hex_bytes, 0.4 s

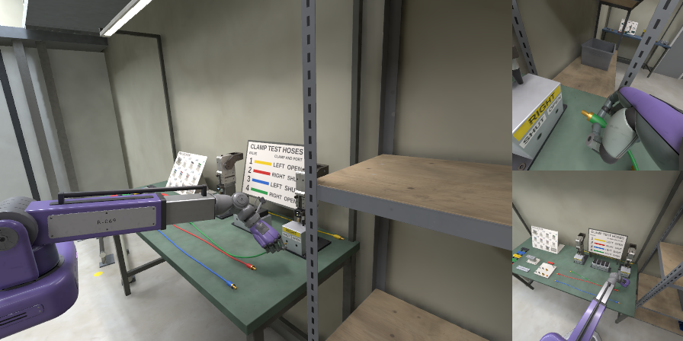R 52 525 898, 33 91 26, 57 3 -82, 0, tips 19 36 103, 19 59 104, 7 32 69, -8 28 64, -17 31 56. Base. Camera 586, -1 24 97, 100 6 0

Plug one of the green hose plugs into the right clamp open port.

8678589638E070864CFFF7F27C08347F3840840800800800800800800800800800800800800
